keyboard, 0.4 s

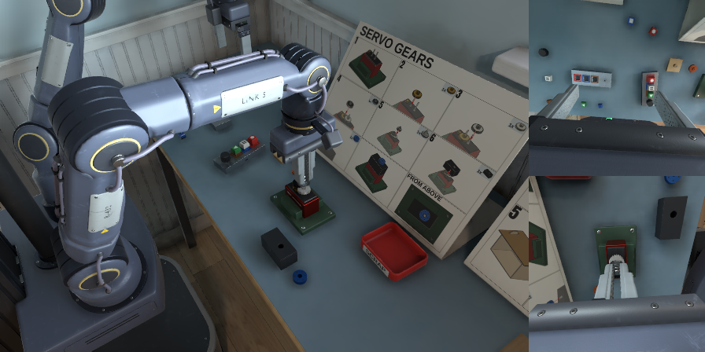R 30 557 583, 0 100 0, -84 0 -55, 9. L -108 454 901, 0 100 0, 53 0 -85, 110. Base. Camera 662, -6 69 72, 100 8 0

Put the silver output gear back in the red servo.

R> a1 f2 x2
